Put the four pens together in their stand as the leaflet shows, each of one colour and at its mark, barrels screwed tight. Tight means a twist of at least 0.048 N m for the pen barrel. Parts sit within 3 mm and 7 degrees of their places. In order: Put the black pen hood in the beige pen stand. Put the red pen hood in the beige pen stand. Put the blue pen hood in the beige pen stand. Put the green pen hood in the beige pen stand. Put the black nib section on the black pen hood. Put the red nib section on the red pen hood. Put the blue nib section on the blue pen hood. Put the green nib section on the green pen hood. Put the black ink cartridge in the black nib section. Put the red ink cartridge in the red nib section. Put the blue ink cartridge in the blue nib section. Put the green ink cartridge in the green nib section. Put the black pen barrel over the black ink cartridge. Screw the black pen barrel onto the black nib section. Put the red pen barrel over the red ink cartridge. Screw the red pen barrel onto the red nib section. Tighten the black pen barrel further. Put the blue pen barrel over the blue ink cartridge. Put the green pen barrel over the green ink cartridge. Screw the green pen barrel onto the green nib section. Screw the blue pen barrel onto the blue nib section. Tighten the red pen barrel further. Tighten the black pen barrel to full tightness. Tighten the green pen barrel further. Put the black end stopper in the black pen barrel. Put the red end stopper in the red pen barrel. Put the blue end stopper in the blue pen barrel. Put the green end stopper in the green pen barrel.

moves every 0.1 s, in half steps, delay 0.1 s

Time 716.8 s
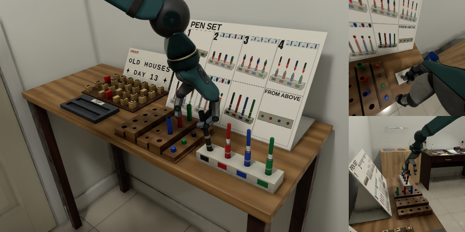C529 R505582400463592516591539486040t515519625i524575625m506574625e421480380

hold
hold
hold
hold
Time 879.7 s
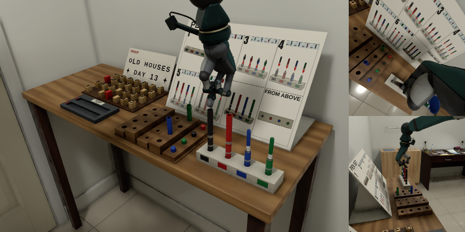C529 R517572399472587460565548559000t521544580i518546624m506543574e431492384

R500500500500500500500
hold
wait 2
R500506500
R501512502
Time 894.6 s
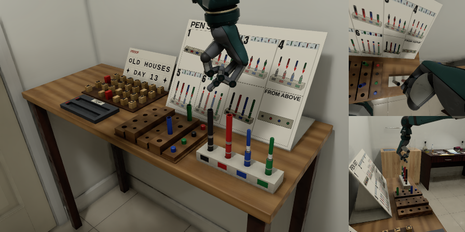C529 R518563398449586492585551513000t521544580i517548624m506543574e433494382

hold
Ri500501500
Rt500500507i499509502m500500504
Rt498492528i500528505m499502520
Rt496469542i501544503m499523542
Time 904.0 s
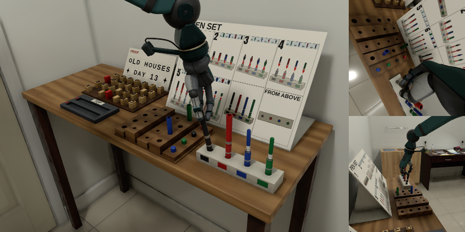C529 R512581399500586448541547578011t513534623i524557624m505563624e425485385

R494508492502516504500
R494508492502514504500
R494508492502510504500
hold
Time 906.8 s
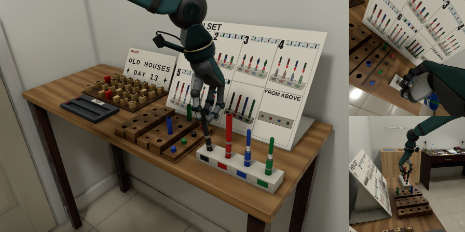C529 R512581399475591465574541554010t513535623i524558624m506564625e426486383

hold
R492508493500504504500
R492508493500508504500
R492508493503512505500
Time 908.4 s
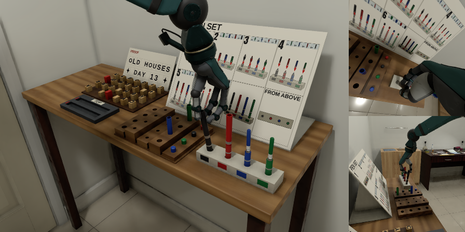C529 R512581399469592475583539540010t514536623i524558625m506564625e426486382

hold
hold
hold
hold
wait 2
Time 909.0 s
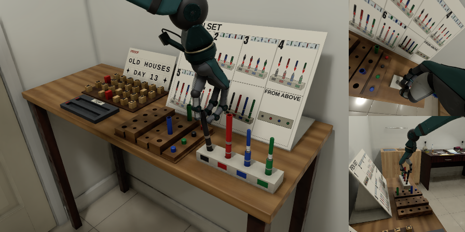C529 R512581399469592475583539540010t514536623i524558625m506564625e426486382

hold
hold
hold
R491508495
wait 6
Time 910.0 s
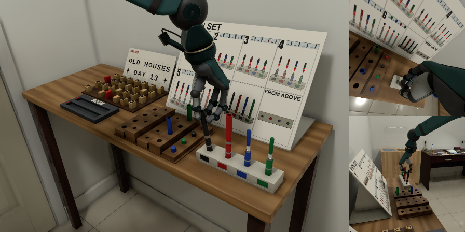C529 R512581399469592475583539540010t515536623i524559625m506564625e426486382

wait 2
R500508496497500512500
R507506496497500521500
R515504499496500524500
R518500500495498522500
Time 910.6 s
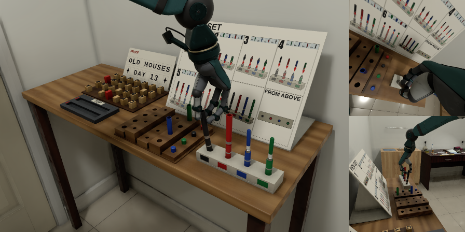C529 R513581399462589474580546539011t515535623i525559625m506563625e431492383

R516500501494488521500
R512498503495474518500
R505498502495466513500
R499500503496462506500t500509498i498495499m500494498
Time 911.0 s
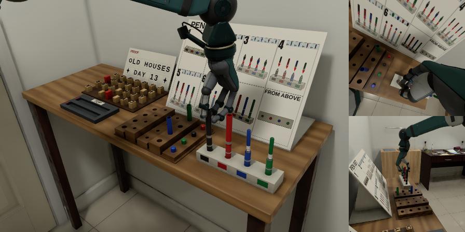C529 R516580399455583466568556547011t516535623i525559625m506563625e437503385

R496500502499462503500t500507498i498496499
R496500500498462501500t500509497i498495499
R496502500498462501500t501511496i498494498m501493497
R496500500498462501500t500509497i499495498m501493498
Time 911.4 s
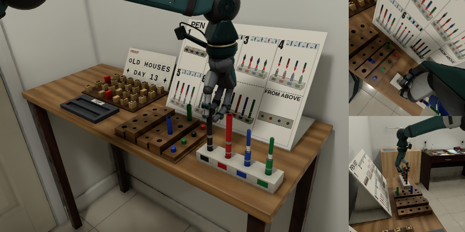C529 R516580399464582455555558561011t515535624i524559625m505563625e437503386

R496500502498462501500t501510497i499494498m500492497
R496500500498462501500t501511496i498493498m500492497
R493502499498462501500
R493504499499464498500
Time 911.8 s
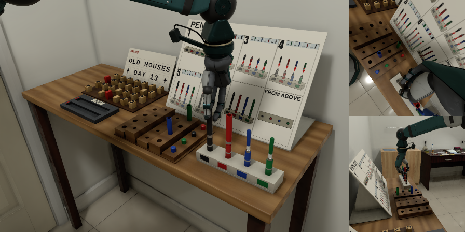C529 R516580400480581445534558574011t515535624i524559625m506563625e435501387

R490506498501472493500
R484506494501484488500
R479506493504494485500
R476506492505498482500
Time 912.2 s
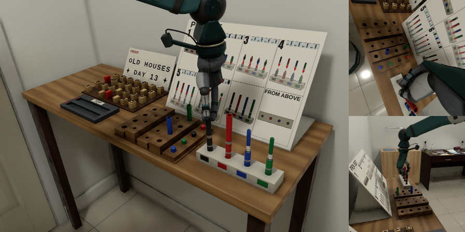C529 R515581400493582443524556579011t515534623i524559625m505562625e432495387

R476508492504500480500
R480508490503500483500
R487508491502500490500
hold
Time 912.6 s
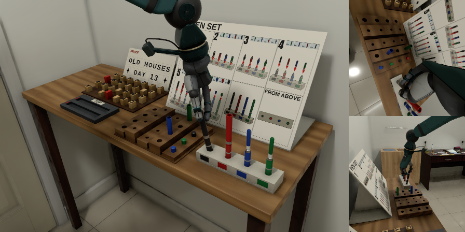C529 R511581399506584446531550581011t515534623i524558625m505562625e425485385

R496506493
hold
hold
hold
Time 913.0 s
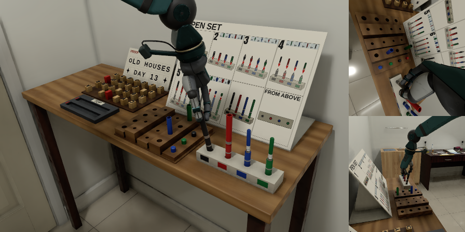C529 R511581399508584446532549581010t515535623i524558625m505562625e424483385

hold
hold
hold
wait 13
R491508491501506502500
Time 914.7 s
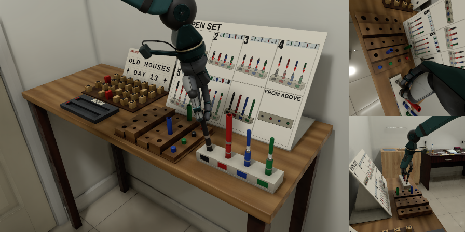C529 R511581399508584446532549581010t514535623i523558625m505562625e424483385

R491508491501510502500
R491508491504514503500
R491508491504516503500
R491508491504518503500
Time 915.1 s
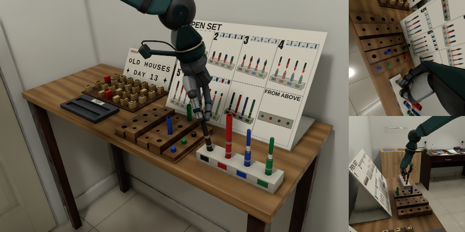C529 R511581399505585448538547580010t513535623i523558625m505563625e423483385

R491508491504520505500
R491508491504522505500
R491508491504522505500
R491508491504520505500
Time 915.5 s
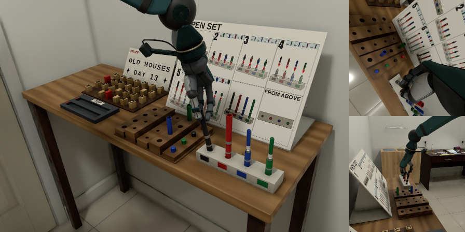C529 R511581399499587451548544576010t513535623i523557625m505563625e423483385

R494508492505520506500
R494508492505522506500
R493508490505522506500
R493508490504522505500
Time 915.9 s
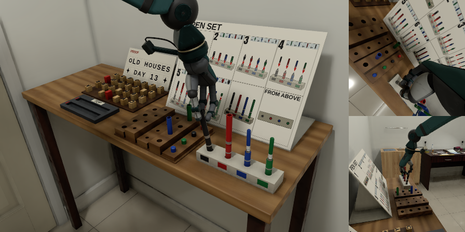C529 R511581399490589455559541569010t513535623i523557625m505564625e424483384

R493508490504522505500
R491510491504520505500
R491510491503516505500
R491510491501510506500
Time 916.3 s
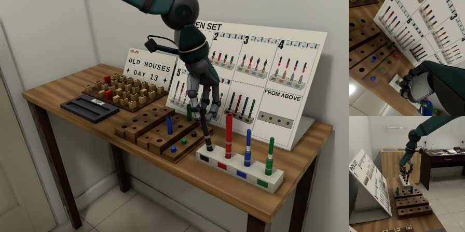C529 R511581399485590460567539563009t514536623i523556624m505565625e424483384

hold
hold
R490510494500502504500
hold
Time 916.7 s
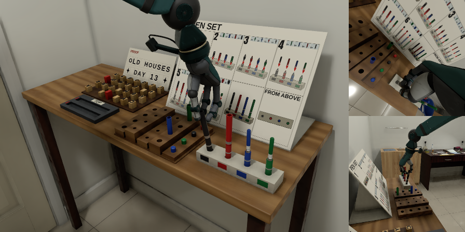C529 R511581399484590460568539562009t514537623i523556624m505565625e424484384

hold
hold
hold
hold
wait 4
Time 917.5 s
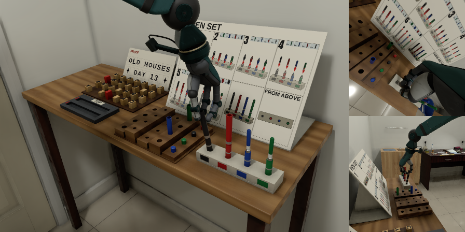C529 R511581399484590460568539562009t514537623i523556624m505565625e424484384

hold
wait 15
R489508492
hold
R490506494
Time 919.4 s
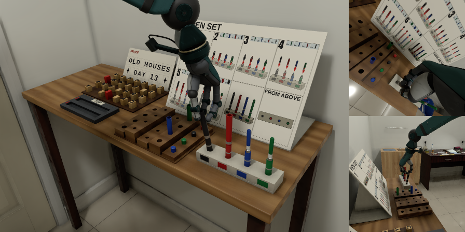C529 R511581399484590460568539562009t515537623i523556624m505565625e424484383

hold
R490508494
hold
hold
R490506494
hold
hold
R490506494
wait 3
R490504494
R488504493
hold
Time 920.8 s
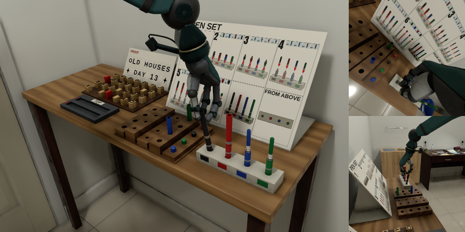C529 R511580399484590460568539562008t515538623i523556625m505566626e424483383

R490504494
hold
hold
hold
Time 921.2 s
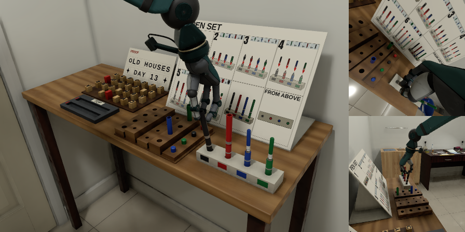C529 R511580399484590460568539562008t515538622i523556625m505567626e424483383

R490504494
R488502495
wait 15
R494500496497498508500
R496498497496494511500
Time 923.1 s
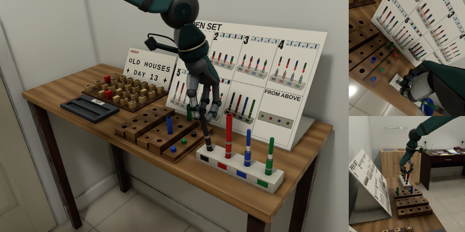C529 R511580399484590460568539562008t516539622i523556625m505567626e423483383

hold
Rt500507498
hold
hold
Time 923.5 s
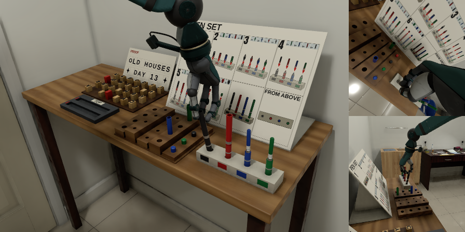C529 R511580399482589458565543563008t517538623i523556624m505567626e425484384

hold
hold
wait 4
R508502498498500510500
R517502498495500518500
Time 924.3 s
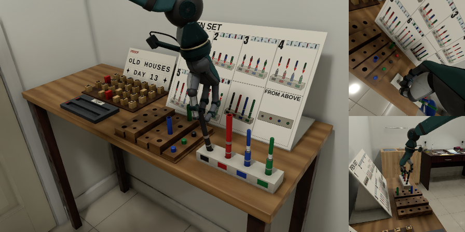C529 R511580399481589458564543563008t517538623i523556624m505567626e425484384

R522504500495502522500
R520506499495502522500
R516506501496502520500
R513504500496502520500
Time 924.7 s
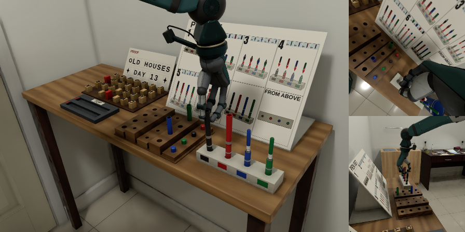C529 R515580399469584456558553562008t517537623i523555624m505565626e432494385

R511504499497500517500
R508504498497500512500
hold
hold
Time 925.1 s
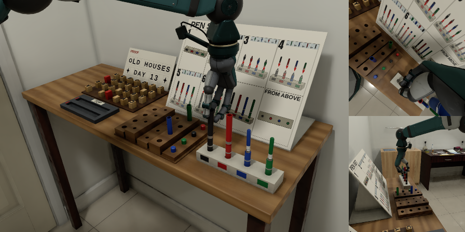C529 R517580399462580454553559561008t517536623i523555624m505565626e438506386

hold
Ri500499499
Rt499505498i500502500m501493498
Rt498496500i501508501m501498499
Rt498491501i501512502m501502500
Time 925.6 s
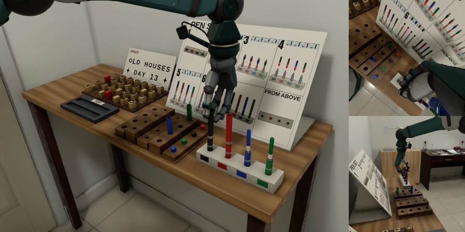C529 R517580399462580454553559561010t517536623i523555624m505565626e438506386

Rt498491501i501511502m501503500
Rt498493501
Rt499497500i500502500
hold
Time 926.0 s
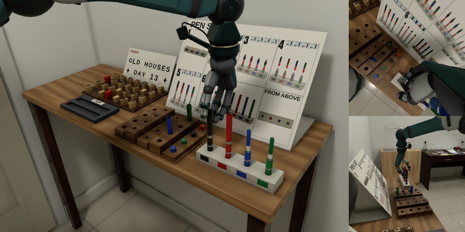C529 R516580399461580454552560561027t515526625i524567626m506567626e438506386

Rt500501500
hold
Rt500499500i500501500m500501500
R501496502t500499500
R501490502
R500484500
